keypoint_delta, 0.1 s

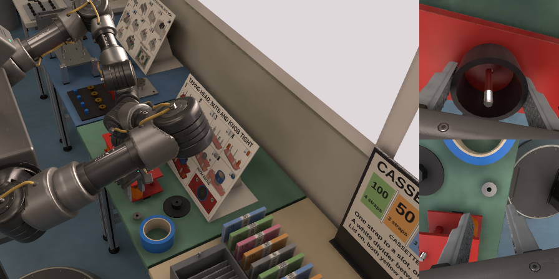R -163 941 811, 0 100 0, -65 0 -76, 39. L -201 951 1007, 0 100 0, 50 0 -87, 73. Camera 1064, 4 66 75, 100 -6 0

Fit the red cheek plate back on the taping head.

R500500500 L499503500498500509507500491
